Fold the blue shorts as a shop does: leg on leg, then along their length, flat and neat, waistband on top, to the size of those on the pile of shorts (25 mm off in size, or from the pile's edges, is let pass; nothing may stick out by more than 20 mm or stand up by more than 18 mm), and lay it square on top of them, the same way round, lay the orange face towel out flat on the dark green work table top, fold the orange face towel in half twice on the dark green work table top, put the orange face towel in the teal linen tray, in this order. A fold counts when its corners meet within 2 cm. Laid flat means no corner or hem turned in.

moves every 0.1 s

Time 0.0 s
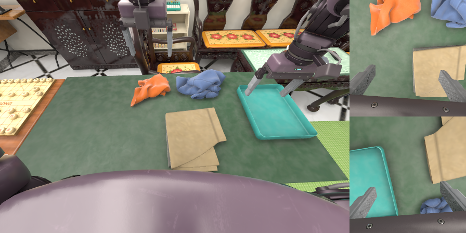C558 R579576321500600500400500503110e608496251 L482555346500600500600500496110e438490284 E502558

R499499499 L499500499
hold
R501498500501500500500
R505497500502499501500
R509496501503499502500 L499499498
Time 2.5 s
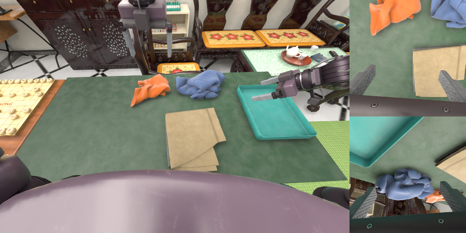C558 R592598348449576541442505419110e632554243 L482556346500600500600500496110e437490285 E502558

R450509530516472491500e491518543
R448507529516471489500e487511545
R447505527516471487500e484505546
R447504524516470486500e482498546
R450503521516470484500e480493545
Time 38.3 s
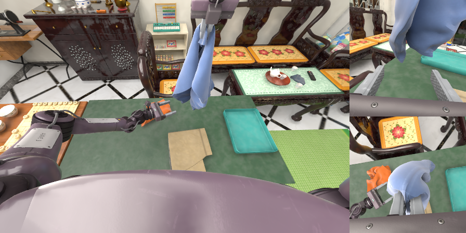C558 R527550364502591542600500496007e574488275 L499649363589511543544500410080e405584292 E502558

L525502510500500500505
L524503509
L524502509
L524501509500500500496
L523501509
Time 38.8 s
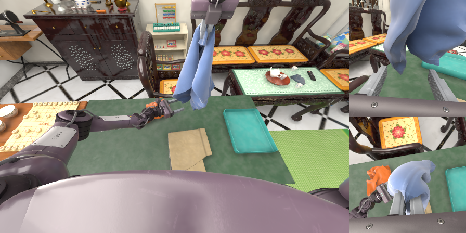C558 R527550364502591542600500496007e573488275 L513651369590511543543500410071e416588296 E502558

L521501509
L518501507501500499500
L513501505
L506500502500499500500
L501498500500499501503
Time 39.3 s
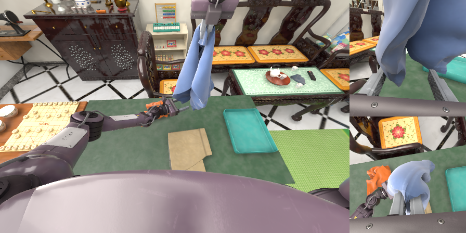C558 R527550364502591542600500496007e573488274 L520652373590510543544499410071e424592297 E502558

hold
L499499499500500500485
hold
hold
hold
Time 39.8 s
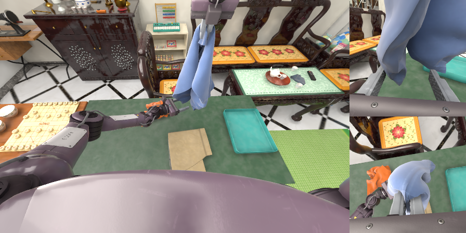C558 R527550364502591542600500496007e573488275 L520652373590510543544500410069e424592297 E502558

hold
hold
L500498498500500500486
hold
L500499499
hold
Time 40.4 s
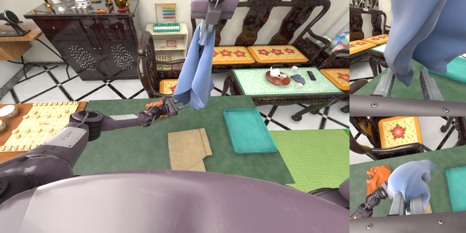C558 R527550364502591542600500496007e573488275 L520652373590510543544499410042e424592297 E502558

hold
L500499498500500500486
hold
hold
hold
L500499499501500500490
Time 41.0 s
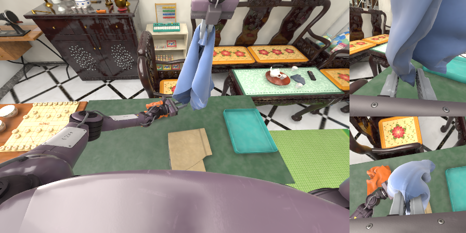C558 R527550364502591542600500496007e573488275 L520652373590510543544499410028e424592297 E502558

L500499499501500500490
L501498499500500500495
hold
hold
L500499498500500500493
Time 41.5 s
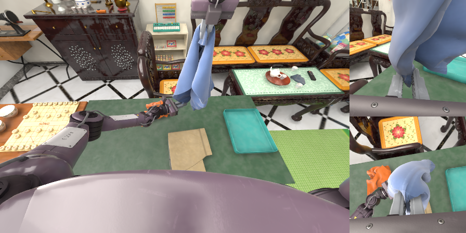C558 R527550364502591542600500496007e573488275 L520652373590510543544500410013e424592297 E502558

L500499498500500500493
hold
hold
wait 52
L499499499
hold
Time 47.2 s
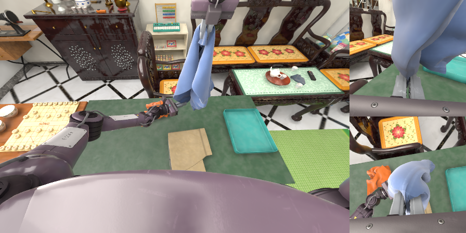C558 R527550364502591542600500496007e573488275 L520652373590510543544500410004e424592297 E502558

hold
hold
R501500498 L493495497501500501500e496493503
R501501498 L485490495501499503500
R501502498 L477484494501499504500
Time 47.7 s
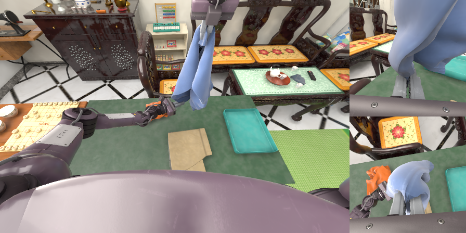C558 R527550364502591542600500496007e573488275 L515649372589513544544501410004e420588298 E502558

R501503498501499500500 L472481493501499505500
R502504498 L468479493501499505500
R502504498502500500500 L468480493502499505500
R503504498 L468481492502498506500e473474493
R503504498 L469481492501498506500
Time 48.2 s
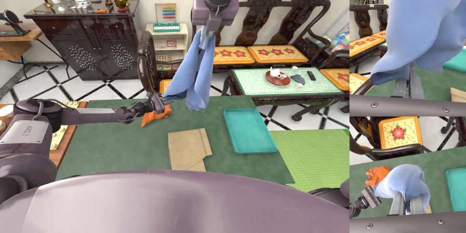C558 R528553364502590544600500497007e576489275 L498639368585521548547509412004e402574295 E502558

R503503499501500500500 L469481492501499505500
R503503499 L469481492501499505500
R503504498501500500500 L471481491501499506500
R503505498 L473479491502499506500
R503505498501500500500 L475477491502499506500
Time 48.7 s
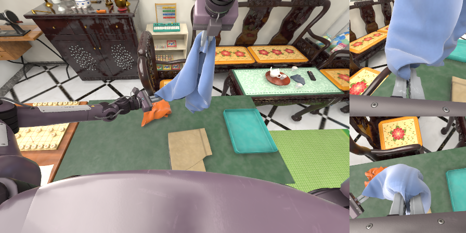C558 R529556364501589545600500497007e578490276 L481629364582528550548516414004e388561285 E502558

R504506497 L477475491501498506500
R504507497502500501500 L478473492501498506500
R503507498503500501500 L479471492501499507500
R503507497502499501500 L481469491501499508500
R504508497502499502500 L483468491501499508500
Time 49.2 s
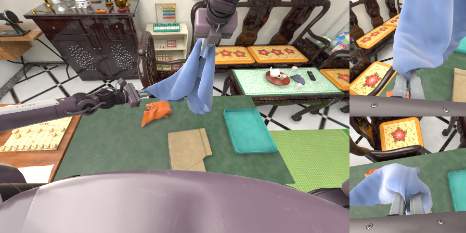C558 R530560364500588547600501497007e582492276 L470615361576537553548523415004e377551270 E502558

R504509497502500502500 L485467491501499508500
R504510497502500502500 L486466491501499508500
R505510498502499502500 L485466491501498508500
R505510498502499501500 L485466492501498508500
R504510497503500501500 L486466492501499508500
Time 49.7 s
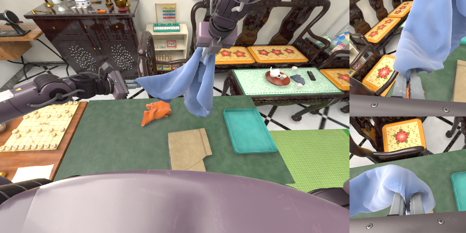C558 R532567363497586550600505498007e588494276 L460595356567548557547533418004e372548255 E502558

R503510496503500502500 L486467492501499508500
R503510496 L487466492502498508500
R504510497502499502500 L489465492502498508500
R503510497502499502500e505504501 L491466492501498508500
R503509497502500502500 L494466493501499508500
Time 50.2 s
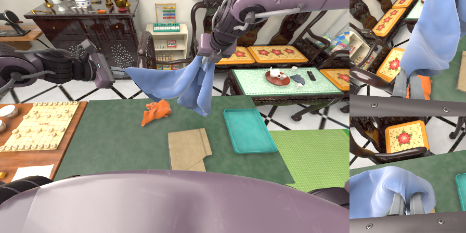C558 R533573362493584553600509499007e592497277 L453577352557555560544542420004e371548248 E502558

R501509497502500502500 L498465493501499507500
R500510496502499503500 L501464492500499506500
R499511496502499504500 L504464492500499506500
R499511495502499504500 L507463494501499506500
R498510495502499504500 L509463496501498506500
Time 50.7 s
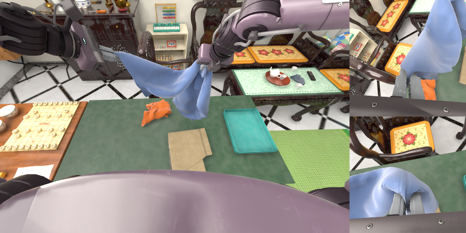C558 R532580361487582556599515501007e597501277 L454558349549561562540548422004e372542254 E502558

R497510495502499504500 L511463497501498506500e508473519
R496511496502499504500 L512463497501499505500
R496512495502499504500 L512462497501499505500
R495511495502499504500e508514507 L513463496501499506500e515468516
R496511495501499504500 L513463496501499506500
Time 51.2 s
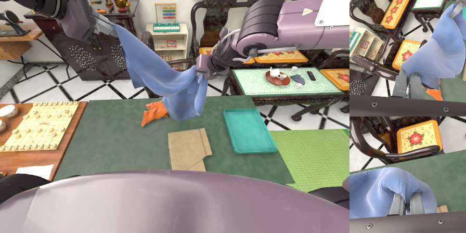C558 R529586359480579558598522503006e601506278 L460538348541565564537553423004e378527263 E502558

R497511496502498504500e509517506 L512464496501498506500
R497511495502499503500 L512466496501499505500
R497509495501499503500e507515506 L510472497501499504500e516473505
R497505497 L507479497501499503500
R499502497501500501500 L504488498
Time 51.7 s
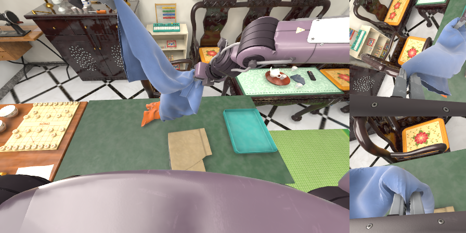C558 R527592358475577559596527506006e605513281 L465524347534567566534557425004e386512266 E502558

R499500498 L501496498
hold
hold
hold
hold
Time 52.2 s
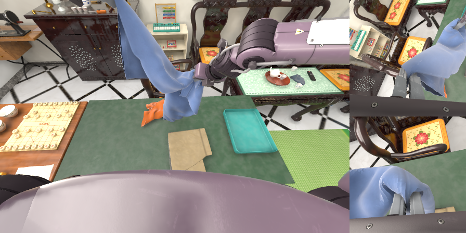C558 R527592358475577559596527505006e605513281 L465523347534567566534557425004e387512266 E502558

hold
hold
hold
hold
hold
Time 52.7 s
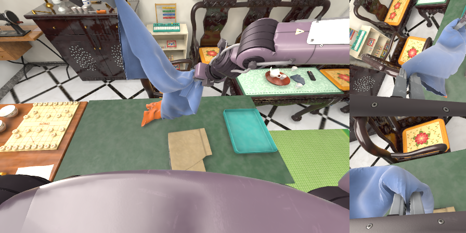C558 R527592358475577559596527505006e605513281 L465523347534567566534557425004e387512266 E502558

hold
hold
hold
hold
hold
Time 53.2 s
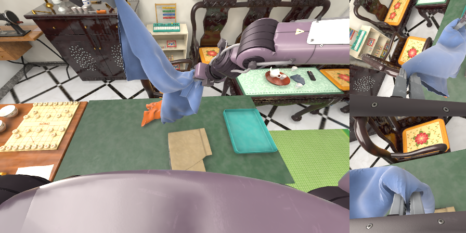C558 R527592358475577559596527505006e605513281 L465523347534567566534557425004e387512266 E502558

hold
hold
hold
hold
hold
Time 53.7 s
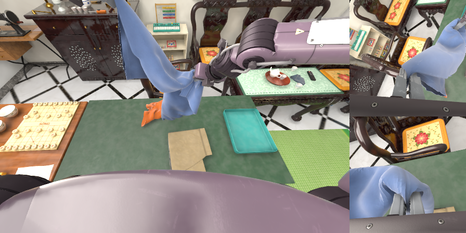C558 R527592358475577559596527505006e605513281 L465523347534567566534557425004e387512266 E502558

hold
hold
hold
hold
hold
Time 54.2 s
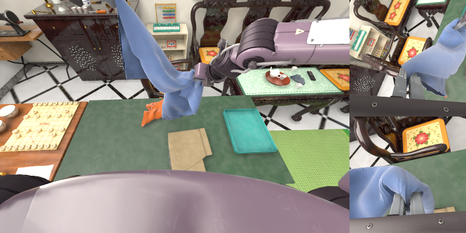C558 R527592358475577559596527505006e605513281 L465523347534567566534557425004e387512266 E502558

hold
hold
hold
hold
hold
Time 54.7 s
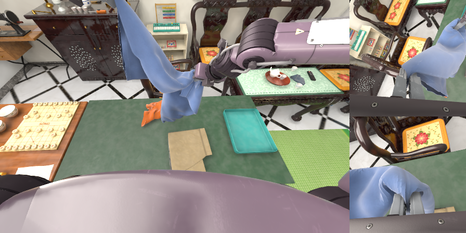C558 R527592358475577559596527505006e605513281 L465523347534567566534557425004e387512266 E502558

hold
hold
hold
hold
hold
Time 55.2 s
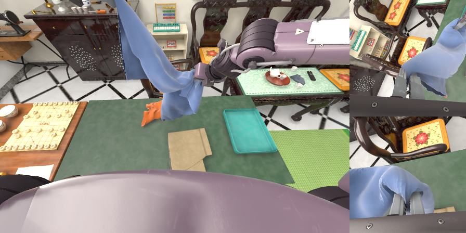C558 R527592358475577559596527505006e605513281 L465523347534567566534557425004e387512266 E502558

hold
hold
hold
hold
hold
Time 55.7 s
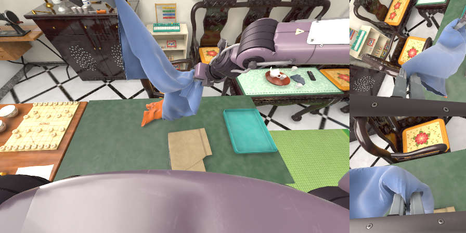C558 R527592358475577559596527505006e605513281 L465523347534567566534557425004e387512266 E502558

hold
hold
hold
hold
hold
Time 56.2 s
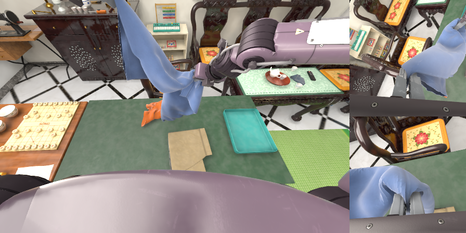C558 R527592358475577559596527505006e605513281 L465523347534567566534557425004e387512266 E502558

hold
hold
hold
hold
hold
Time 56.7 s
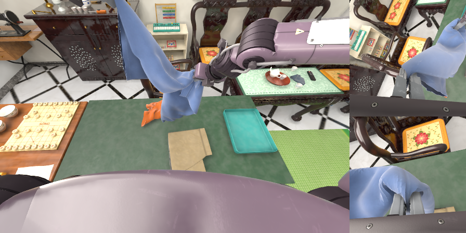C558 R527592358475577559596527505006e605513281 L465523347534567566534557425004e387512266 E502558

hold
hold
hold
hold
hold
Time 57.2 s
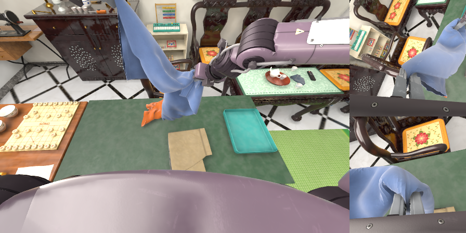C558 R527592358475577559596527505006e605513281 L465523347534567566534557425004e387512266 E502558

hold
hold
hold
hold
hold
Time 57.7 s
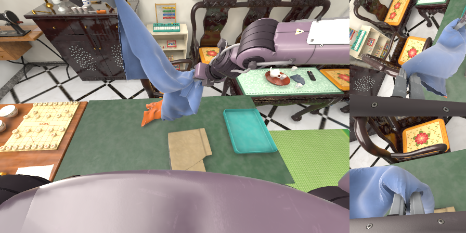C558 R527592358475577559596527505006e605513281 L465523347534567566534557425004e387512266 E502558

hold
hold
hold
hold
hold
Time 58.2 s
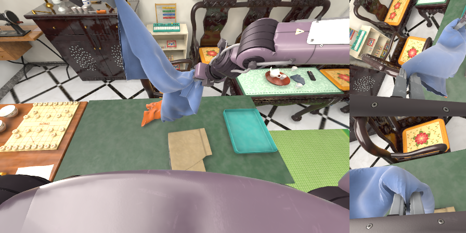C558 R527592358475577559596527505006e605513281 L465523347534567566534557425004e387512266 E502558

hold
hold
hold
hold
hold
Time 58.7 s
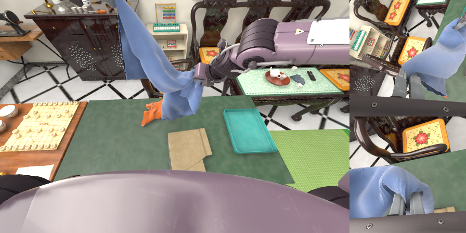C558 R527592358475577559596527505006e605513281 L465523347534567566534557425004e387512266 E502558

hold
hold
hold
hold
hold
hold
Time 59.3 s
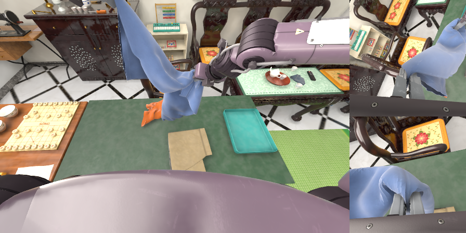C558 R527592358475577559596527505006e605513281 L465523347534567566534557425004e387512266 E502558

hold
hold
hold
hold
hold
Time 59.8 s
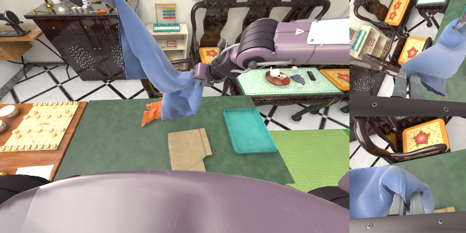C558 R527592358475577559596527505006e605513281 L465523347534567566534557425004e387512266 E502558

hold
R501499499500500500514
hold
hold
hold
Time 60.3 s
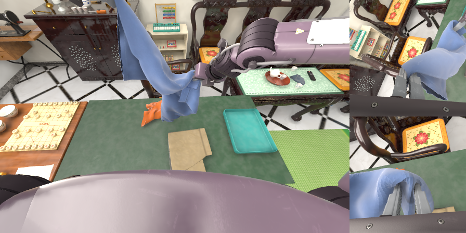C558 R527592358475577559596527505020e605513281 L465523347534567566534557425004e387512267 E502558

R500499498500500500520
hold
hold
hold
R501500498500500500520
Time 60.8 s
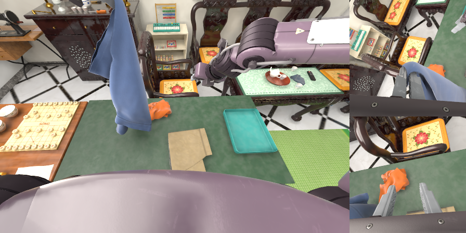C558 R527592358475577559596527505047e605513281 L465523347534567566534557425004e387512267 E502558

hold
hold
R500499499
R501498498500500501504
R506493494500502503500
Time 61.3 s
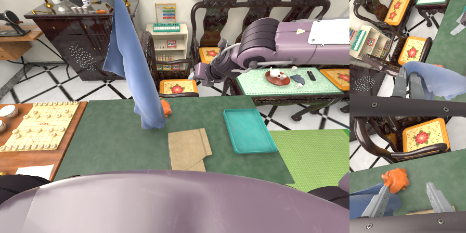C558 R527591357475577559596528505065e606513280 L465523347534567566534557425004e387512266 E502558

R511486490499505506510
R517477484497508510500
R521473479496510513507
R520477479495510514500
R515486483495509514500
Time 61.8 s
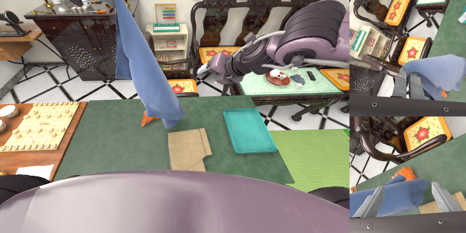C558 R536580349468574559587547488082e618518267 L465523347534567566534557425004e386512267 E502558

R509498487494509515500
R505508490494508515505
R504512490494508515500
R504513489494508515500
R503512488494507515500
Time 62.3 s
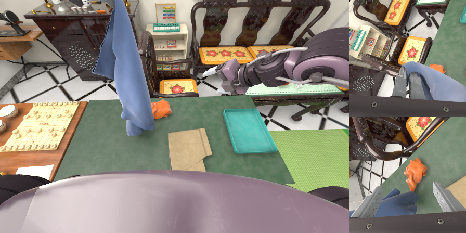C558 R539584344457571557569566470087e627530257 L465524348534567566534556425004e387512267 E502558

R503512488494507515505
R503512488494507515500
R503512489494508515503
R503512489494508516500
R502512489494507516500
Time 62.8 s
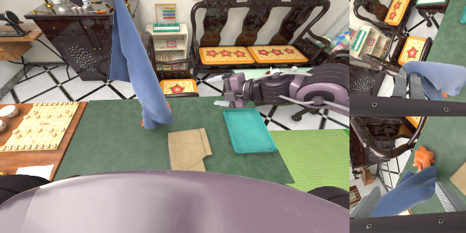C558 R541592338445562556539579452095e632543247 L465523348534567566534557425004e387512267 E502558

R502512490494507515500
R502512490494507515505
R500513491494508515500
R499513492494508515500
R498514492493506515500
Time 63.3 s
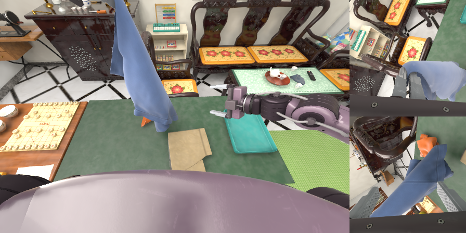C558 R541599334436551558508579439100e633551237 L465523348534567566534557425004e387512267 E502558

R498515492491504515500
R497515493490504514500
R495515494490503514500
R494515494490503514500
R494516494490503514500
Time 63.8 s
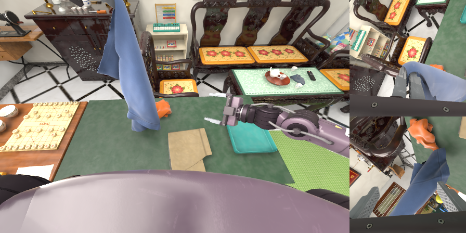C558 R539607331428544554486566427100e633552236 L465523348534567566534557425004e387512267 E502558

R494516495489503515500e500501512
R493515495489503515500
R492515495490503514500e499503516 Le500501501
R492515495490502514500
R492517495489503515500e497507518
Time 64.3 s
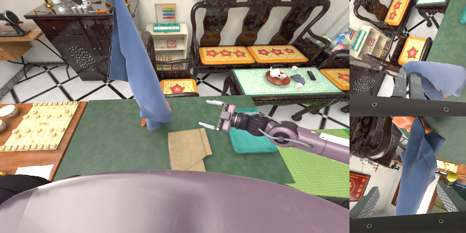C558 R535616329419532549465540416100e632552243 L465523348534567566534557425004e387512267 E502558

R492516496490503515500
R492516496490503514500
R492515497490503514500
R491515496490503514500
R491515496490503514500
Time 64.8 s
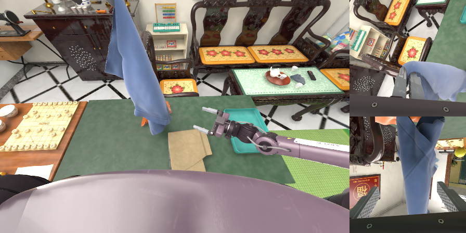C558 R531624328415520549453515413100e630558254 L465523348534567566534557425004e387511267 E502558

R493512497492502511500
R495508498494502508500
R498504499497501504500
hold
hold
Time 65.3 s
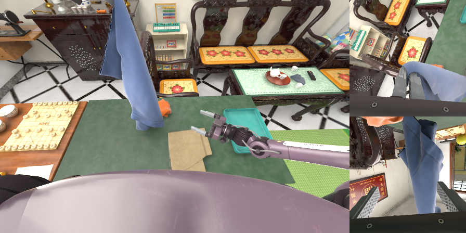C558 R529628327414514549450500413100e628562259 L465523348534567566534557425004e387511267 E502558

hold
hold
hold
R498499499
hold
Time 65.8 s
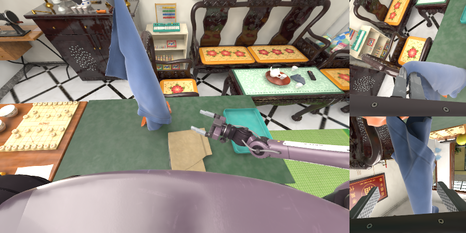C558 R528628327414514549450500413100e628562259 L465523348534567566534557425004e387511267 E502558

hold
hold
R500500499
hold
hold
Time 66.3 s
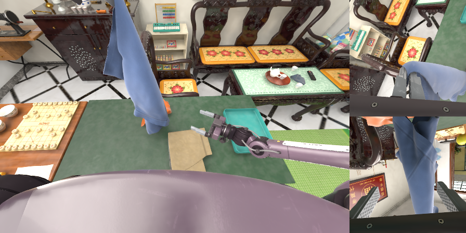C558 R528629328414514549450500413100e628563259 L465523348534567566534557425004e387511267 E502558

hold
hold
hold
hold
hold
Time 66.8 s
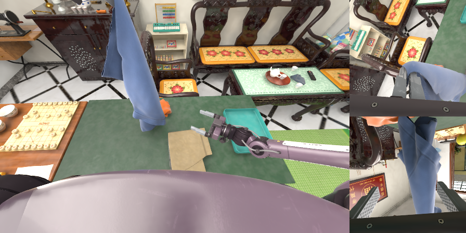C558 R528629328414514549450500413100e628563259 L465523348534567566534557425004e387511267 E502558

hold
hold
hold
hold
hold
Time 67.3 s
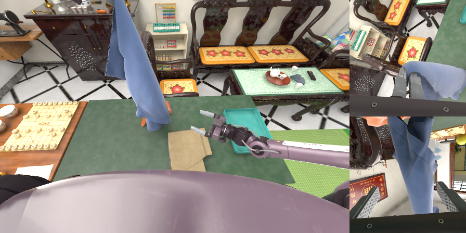C558 R528629328414514549450500413100e628563259 L465523348534567566534557425004e387511267 E502558

hold
hold
hold
hold
hold
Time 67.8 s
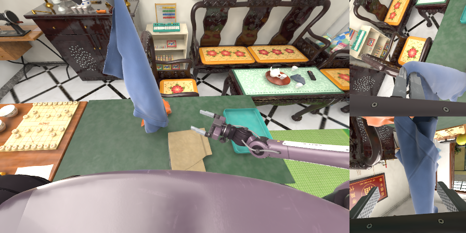C558 R528629328414514549450500413100e628563259 L465523348534567566534557425004e387511267 E502558

hold
hold
hold
hold
hold
